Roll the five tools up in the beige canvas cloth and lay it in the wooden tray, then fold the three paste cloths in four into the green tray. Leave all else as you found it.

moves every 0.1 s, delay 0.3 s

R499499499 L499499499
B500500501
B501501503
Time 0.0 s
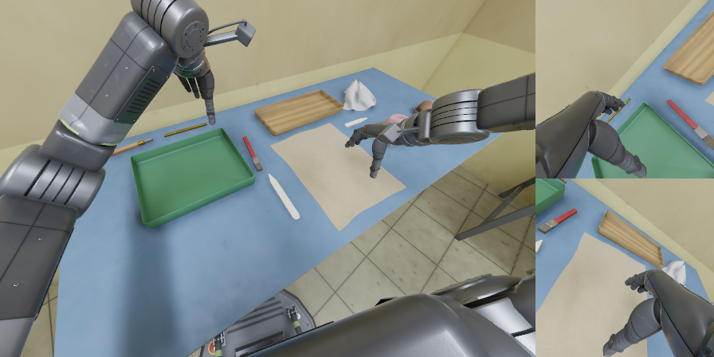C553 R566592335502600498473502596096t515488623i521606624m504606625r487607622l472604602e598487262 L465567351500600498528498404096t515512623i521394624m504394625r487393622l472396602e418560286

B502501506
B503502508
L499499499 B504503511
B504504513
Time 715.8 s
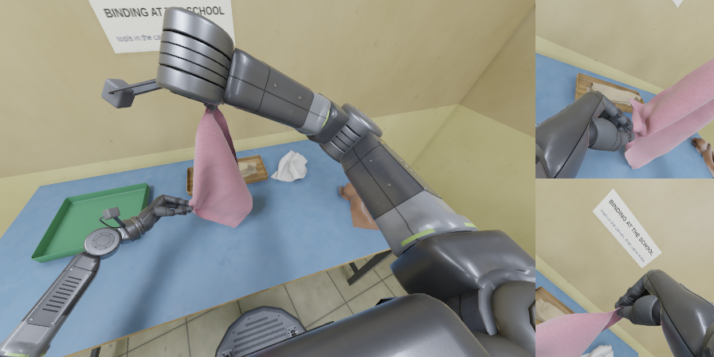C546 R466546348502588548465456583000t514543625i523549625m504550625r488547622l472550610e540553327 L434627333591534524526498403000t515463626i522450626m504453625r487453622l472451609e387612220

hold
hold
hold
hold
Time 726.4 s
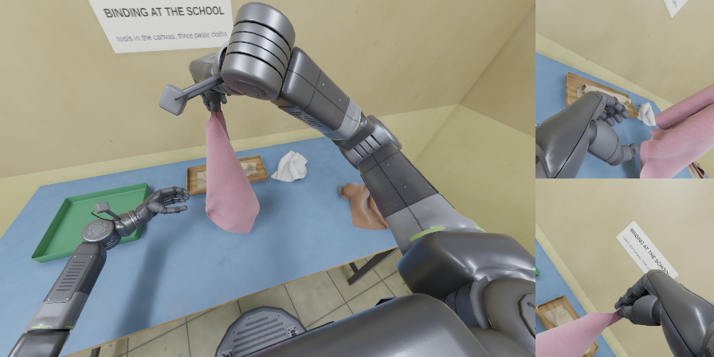C546 R468545344483587546435455561000t513543625i522549625m504550625r488547622l472549610e557561327 L430625338597520513514498401045t515483624i521423625m504423625r487422621l473421610e394616231

R505498495499483500500 L502499499500505502500
R505498495500483500500 L503499499500505502500
R505499494500482500500 L503499499500505501500
R506498494500482501500 L503499499500505501500
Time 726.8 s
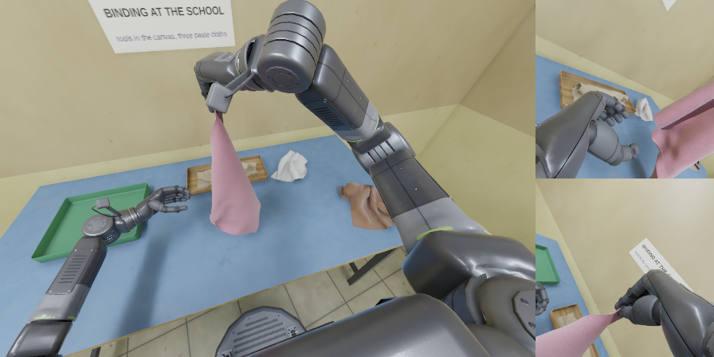C546 R470544342473588540422456544000t513543625i522548625m503551625r488547622l472549610e564564326 L430625338597522506507498400045t515483624i521423625m504423625r487422621l473421610e393615234

R506498494500483501500 L503499499500505502500
R506498494500483500500 L503498499500505502500
R506497494500483500500 L503498499500505502500
R505497493500482500500 L503498499500505502500
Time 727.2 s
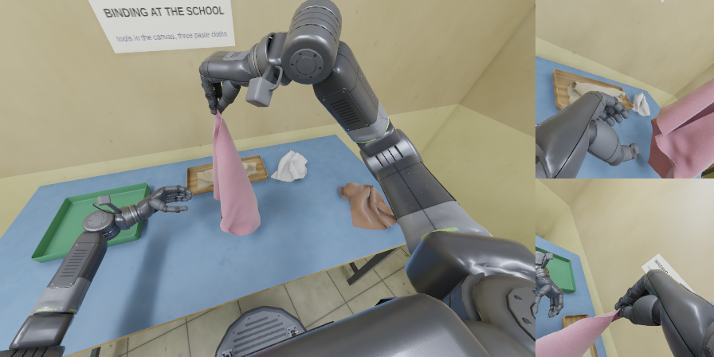C546 R471544340464587532414455525000t512543625i522548625m503551626r488547622l472550610e568567324 L431625337597524500500498400045t515483624i521423625m504423625r487422621l473421610e393614237

R505497493500482501500 L503499499500505502500
R505498494499482500500 L503499499500505501500
R505498494499483500500 L503499498500505501500
R505498493500483500500 L503498498500505502500
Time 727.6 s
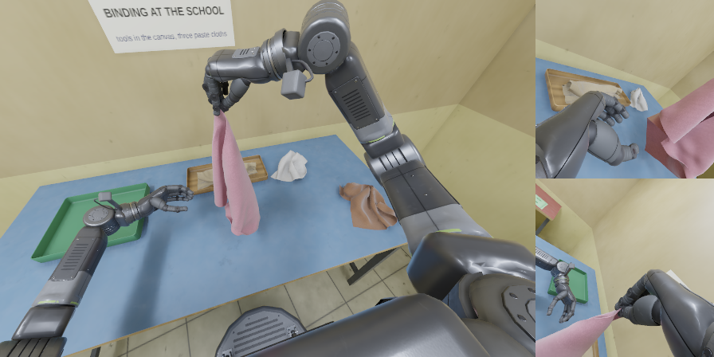C546 R472543337457587523411455504000t512543625i522547625m503551626r488547622l472550610e570570324 L432625337596526493493498400045t515483624i521423625m504423625r487422621l473421610e393613240

R505498493500483500500 L503498498501505502500
R505498493500482500500 L504498499501505502500
R505498494500482500500 L504499498500505501500
R504499494500482500500 L504499498500505502500
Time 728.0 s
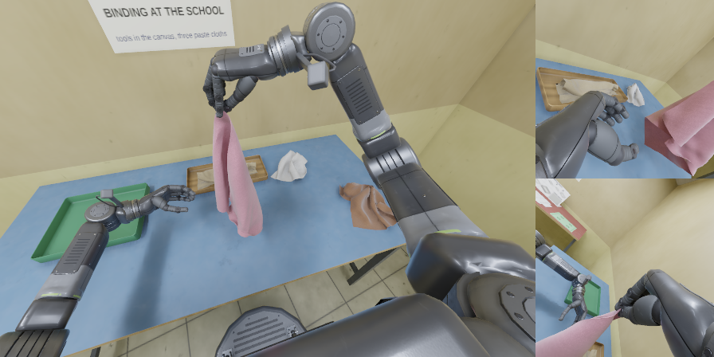C546 R474543334453587512412455483000t512543625i522547624m503551626r488547622l472550610e568571324 L432625336595528486487498401045t515483624i521423625m504423625r487422621l473421610e393611243

R504499495500483500500 L504498498500505502500
R504499495500483500500 L504498498501505502500
R504498495500483500500 L504498498501505501500
R503498495500483500500t505517494 L504499498500506501500
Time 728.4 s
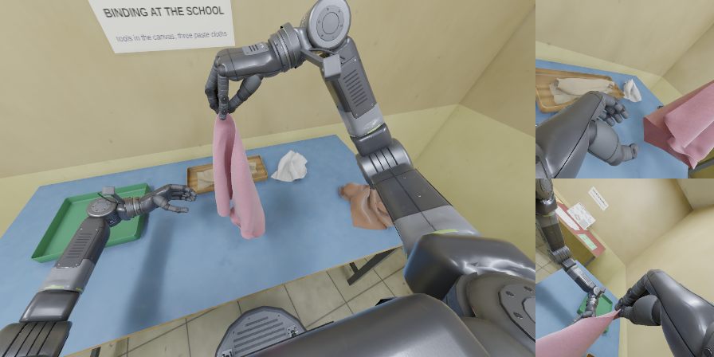C546 R475543331451587500419455462000t512543625i522546624m503551626r488547622l472550610e563571324 L434625336593530480480498402045t515483624i521423625m504423625r487422621l473421610e393610246

R503498495500483499500 L504499498500506501500
R503499495500483499500 L504498498500505502500
R503499495500484500500 L504498498501504502500
R503500495500487500500 L503498498501504502500
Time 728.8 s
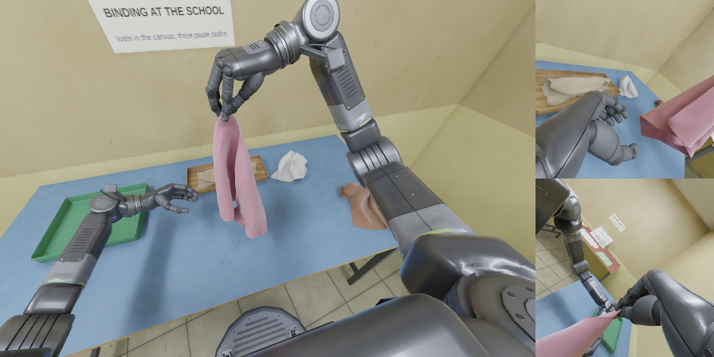C546 R477543329452587489430455444000t511543625i522546624m503551626r488547622l472550610e557570325 L435625335591532473472498404045t515483624i521423625m504423625r487422621l473421610e394609249

R502499496500490500500 L502499499
R502499498500493499500 L502499499500502500500
hold
hold
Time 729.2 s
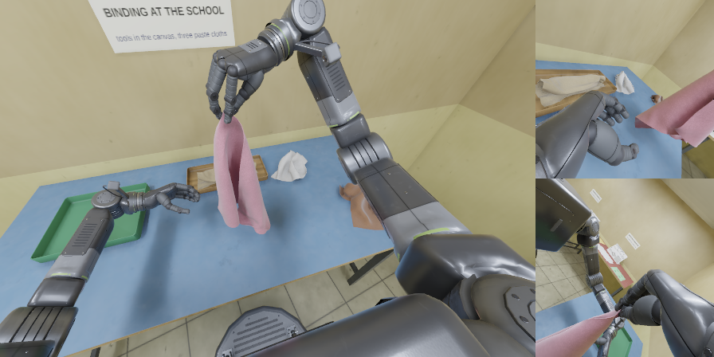C546 R478543326456587480443455432000t511543625i522546624m503552626r488547622l472550610e552568326 L436624334589534468467498406045t515483624i521423625m504423625r487422621l473421610e394608251

hold
hold
hold
hold
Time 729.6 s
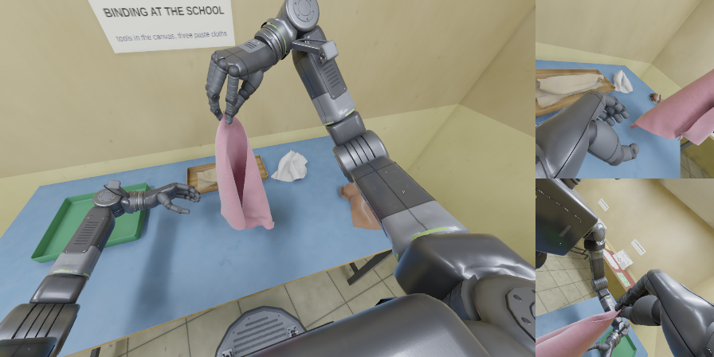C546 R478543326457587478446455429000t511543625i522546624m503552626r488547622l472549610e551567326 L436625334588534467466498406045t515483624i521423625m504423625r487422621l473421610e394608251

hold
hold
hold
hold
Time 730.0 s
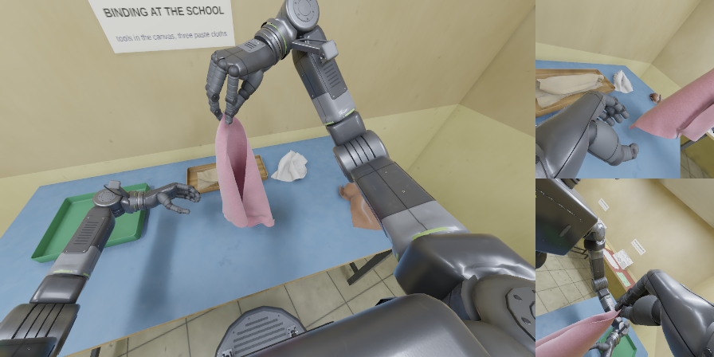C546 R478543326457588478446455429000t511543625i522546624m503552626r488547622l472549610e551567326 L436625334588534467466498406045t515483624i521423625m504423625r487422621l473421610e394608251

hold
hold
hold
hold
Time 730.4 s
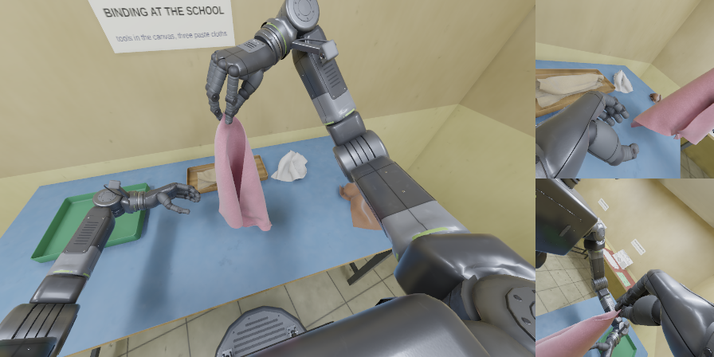C546 R478543326457588478446455429000t511543625i522546624m503552626r488547622l472549610e551567326 L436625334588534467466498406045t515483624i521423625m504423625r487422621l473421610e394608251

hold
hold
hold
hold
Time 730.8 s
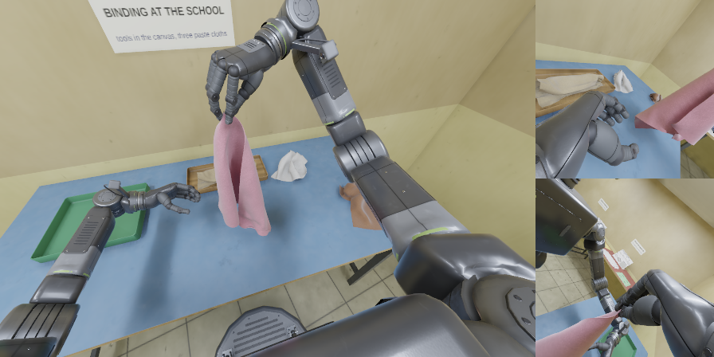C546 R478543326457588478446455429000t511543625i522546624m503552626r488547622l472549610e551567326 L436625334588534467466498406045t515483624i521423625m504423625r487422621l473421610e394608251

hold
hold
hold
hold
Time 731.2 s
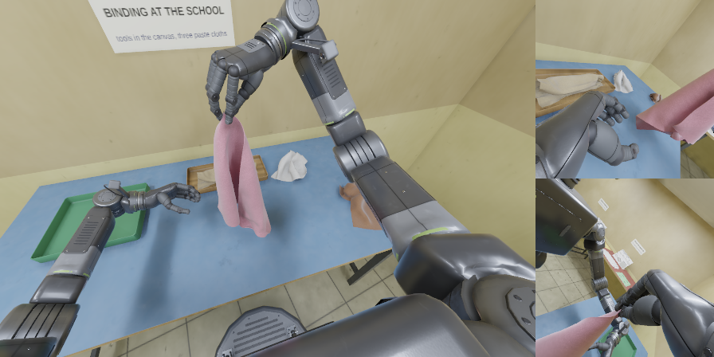C546 R478543326457588478445455429000t511543625i522546624m503552626r488547622l472550610e551567326 L436625334588534467466498406045t515483624i521423625m504423625r487422621l473421610e394608251

hold
hold
hold
hold
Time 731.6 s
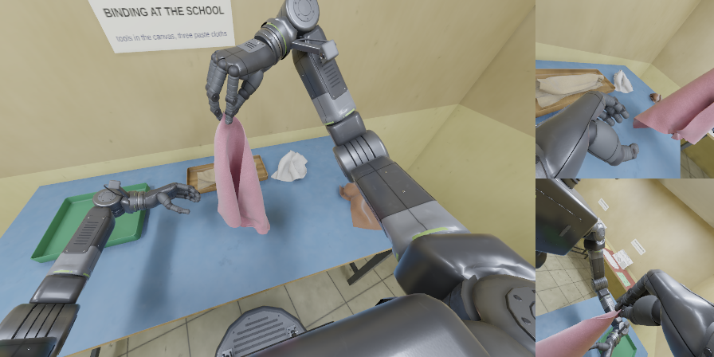C546 R478543326457588478445455429000t511543625i522546624m503552626r488547622l472549610e551567326 L436625334588534467466498406045t515483624i521423625m504423625r487422621l473421610e394608251

hold
hold
hold
hold
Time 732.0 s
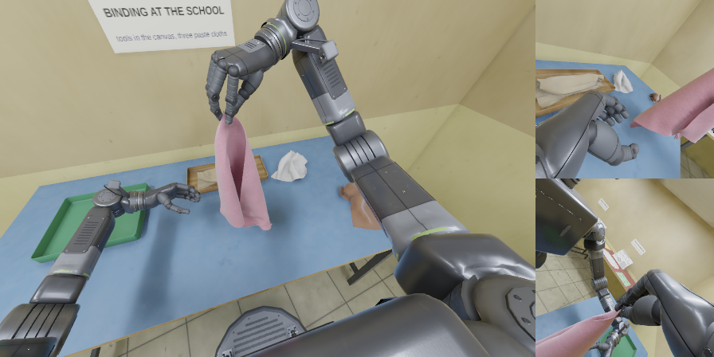C546 R478543326457588478446455429000t511543625i522546624m503552626r488547622l472549610e551567326 L436625334588534467466498406045t515483624i521423625m504423625r487422621l473421610e394608251

hold
hold
hold
hold
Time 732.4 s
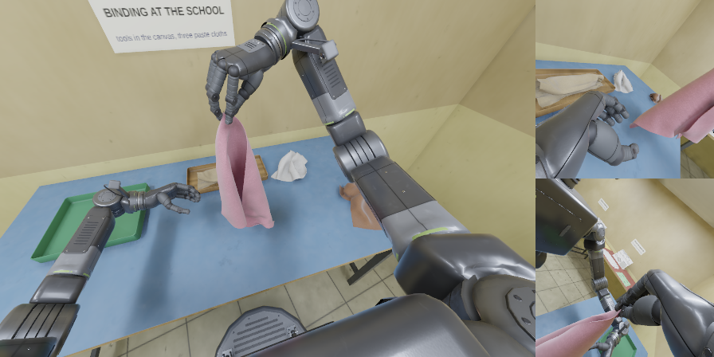C546 R478543326457588478446455429000t511543625i522546624m503552626r488547622l472549610e551567326 L436625334588534467466498406045t515483624i521423625m504423625r487422621l473421610e394608251

hold
hold
hold
hold
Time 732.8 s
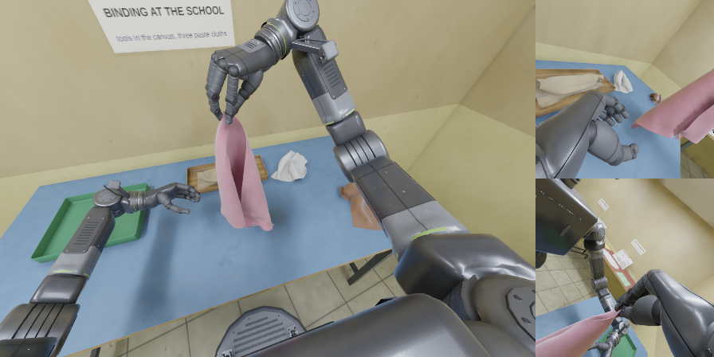C546 R478543326457588478446455429000t511543625i522546624m503552626r488547622l472549610e551567326 L436625334588534467466498406045t515483624i521423625m504423625r487422621l473421610e394608251

hold
hold
hold
hold
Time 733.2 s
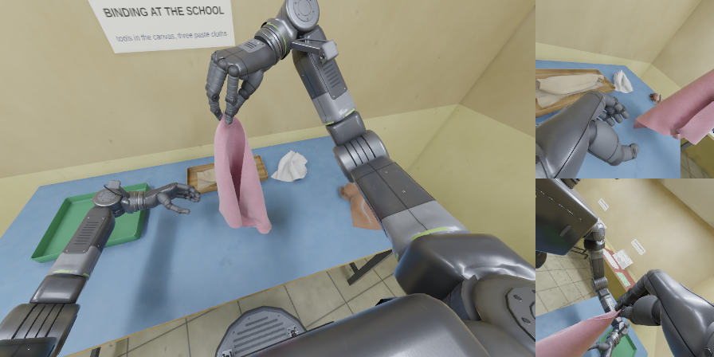C546 R478543326457588478446455429000t511543625i522546624m503552626r488547622l472550610e551567326 L436625334588534467466498406045t515483624i521423625m504423625r487422621l473421610e394608251

hold
hold
hold
hold
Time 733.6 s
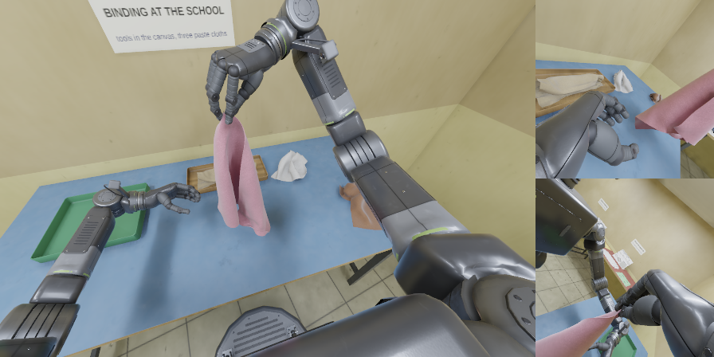C546 R478543326457588478446455429000t511543625i522546624m503552626r488547622l472550610e551567326 L436625334588534467466498406045t515483624i521423625m504423625r487422621l473421610e394608251

hold
hold
hold
hold
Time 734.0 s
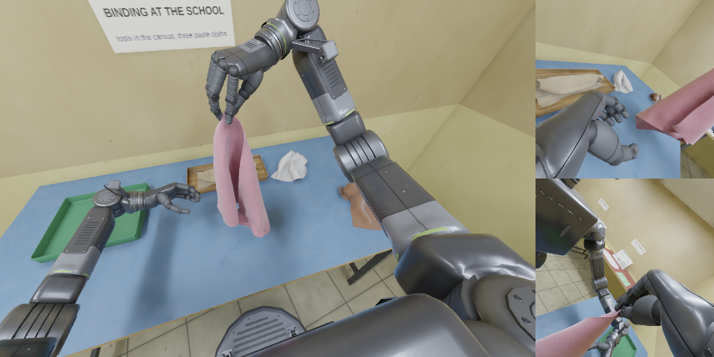C546 R478543326457588478446455429000t511543625i522546624m503552626r488547622l472550610e551567326 L436625334588534467466498406045t515483624i521423625m504423625r487422621l473421610e394608251

hold
hold
hold
hold
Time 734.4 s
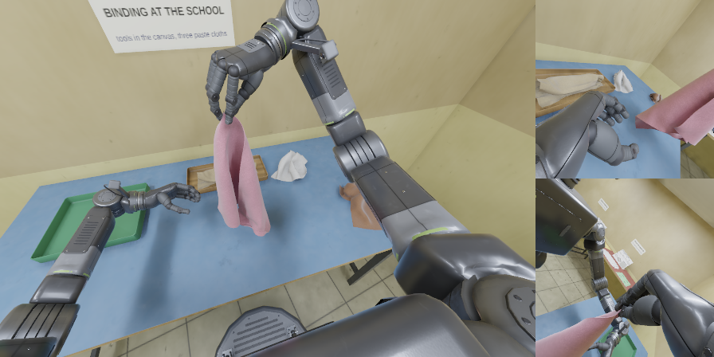C546 R478543326457588478446455429000t511543625i522546624m503552626r488547622l472550610e551567326 L436625334588534467466498406045t515483624i521423625m504423625r487422621l473421610e394608251

hold
hold
hold
hold
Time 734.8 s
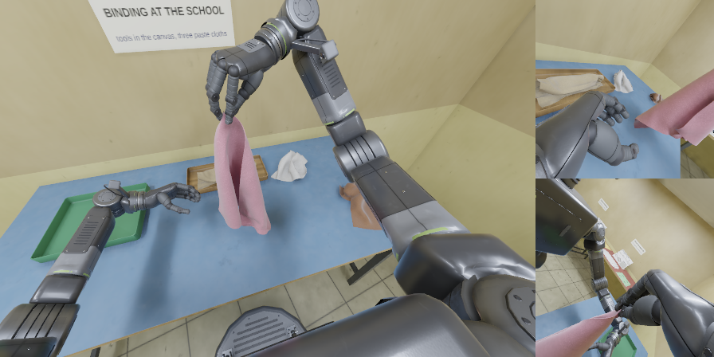C546 R478543326457588478446455429000t511543625i522546624m503552626r488547622l472550610e551567326 L436625334588534467466498406045t515483624i521423625m504423625r487422621l473421610e394608251

hold
hold
hold
hold
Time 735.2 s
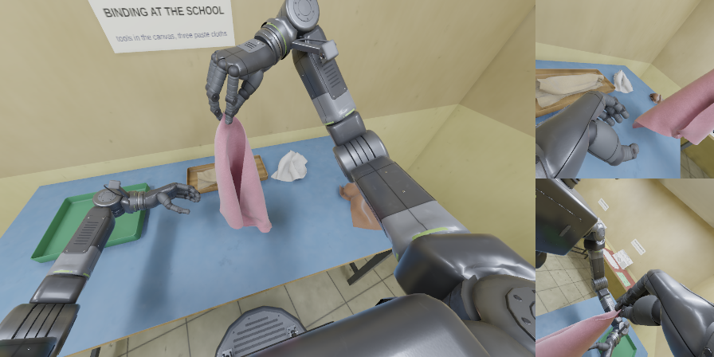C546 R478543326457588478446455429000t511543625i522546624m503552626r488547622l472549610e551567326 L436625334588534467466498406045t515483624i521423625m504423625r487422621l473421610e394608251

hold
hold
hold
hold
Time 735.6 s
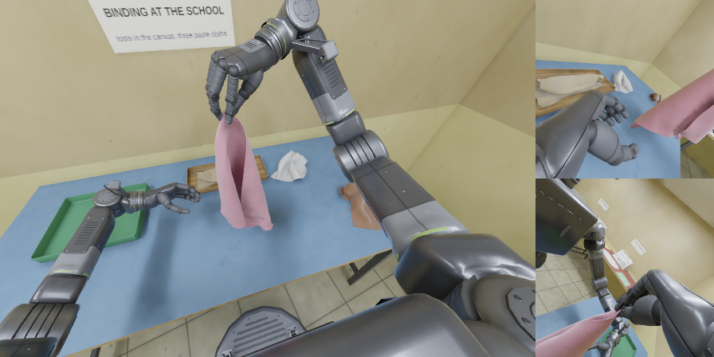C546 R478543326457588478446455429000t511543625i522546624m503552626r488547622l472550610e551567326 L436625334588534467466498406045t515483624i521423625m504423625r487422621l473421610e394608251

hold
L507493499501504502500t500505500i500495500m500495500r500495500l500495500
L514486498502508503500t500507500i500492500m500493500r500493500l500492500
L523477497503513505500t500507500i500493500e500487516
L528474495503516506500
L530471494504517506500
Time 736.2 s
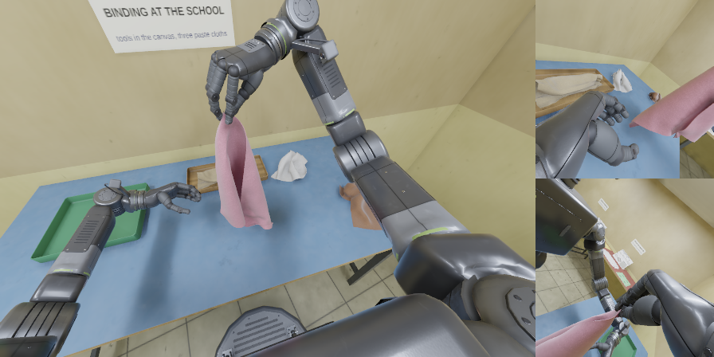C546 R478543326457588478445455429000t511543625i522546624m503552626r488547622l472549610e551567326 L437623334587535465463498407049t515485624i521421625m504421625r487420621l473418610e394608252

L530472494504517506500m500499500
L527474495503516506500l500499499
L523477495503514505500
L517483496502510503500l500500499
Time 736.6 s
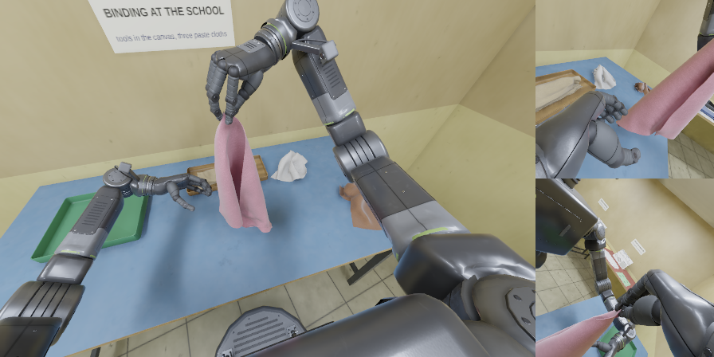C546 R478543326457588478446455429000t511543625i522546624m503552626r488547622l472549610e551567326 L448613331573544448442499418060t515491624i521416625m504416625r487415621l473413610e396602261

L512488497502507502500l500501500
L507493499
hold
L500499499
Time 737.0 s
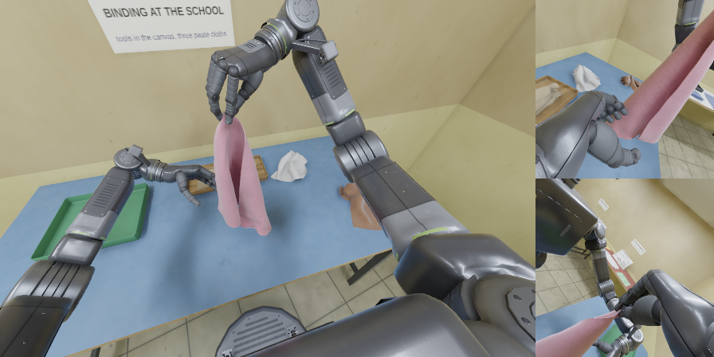C546 R478543326457588478446455429000t511543625i522546624m503552626r488547622l472550610e551567326 L455607329562550439430498428060t515491624i521416625m504416625r487415621l473413609e399598268

hold
hold
hold
hold
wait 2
